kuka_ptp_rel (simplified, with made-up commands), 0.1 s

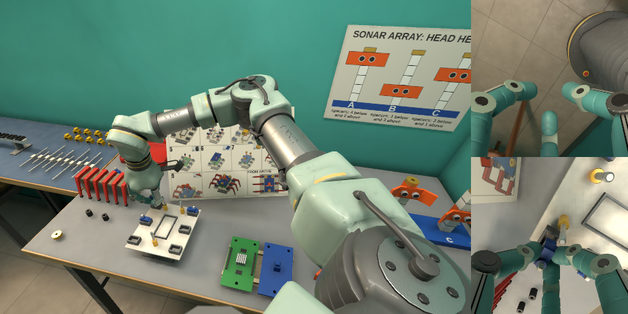R joints 95 38 -108 91 -119 88 89, 565 -234 94, 11 -5 -99, -48 87 -10, 8, tips 0 -17 147, 8 6 145, -7 6 145. L joints 109 63 -83 129 -114 129 -67, 348 287 282, 0 0 -100, 0 -100 0, 30, tips 0 23 147, 20 -11 147, -20 -11 147. Torso joints 356. Base. Head -47 38. Camera 84 -63 603, 53 -58 -62, -74 -68 0

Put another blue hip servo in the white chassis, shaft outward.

R: PTP_REL {A1 -0.37, A2 -0.05, A3 -0.02, A4 -0.18, A5 -0.14, A6 -0.30, A7 0.08}
R: GRIP(0.0)
L: GRIP(30.0)
